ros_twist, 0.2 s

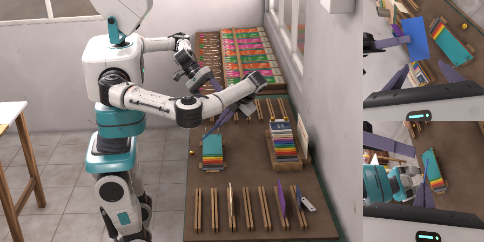R 427 -142 197, -47 40 -79, 63 -48 -62, 2. L 439 -24 205, 50 -50 -71, -50 50 -70, 100. Base. Camera 263 -1727 1039, 1 89 -46, 100 -5 -7

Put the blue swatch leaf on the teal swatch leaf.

right_twist: {linear: {x: 0.073, y: 0.182, z: 0.012}, angular: {x: 0.18, y: 0.39, z: -0.33}}
right_gripper: {position: 0.000}
left_twist: {linear: {x: 0.026, y: -0.022, z: -0.028}, angular: {x: 0.00, y: 0.00, z: 0.00}}
left_gripper: {position: 0.100}
cmd_vel: {linear: {x: 0.000, y: 0.000}, angular: {z: 0.00}}
